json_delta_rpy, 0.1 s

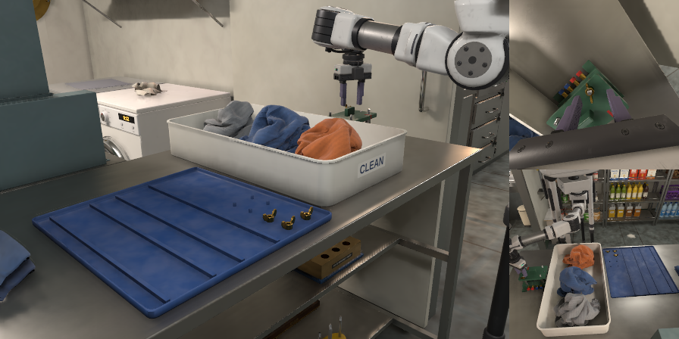R 583 -525 129, 0 -1 -100, -78 -62 0, 46. Base. Camera 288 906 403, 39 -86 -33, -91 -40 -3

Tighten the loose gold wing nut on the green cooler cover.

{"arm": {"position": {"x": 2.0, "y": 0.0, "z": -4.4}, "grip": 0.25}}
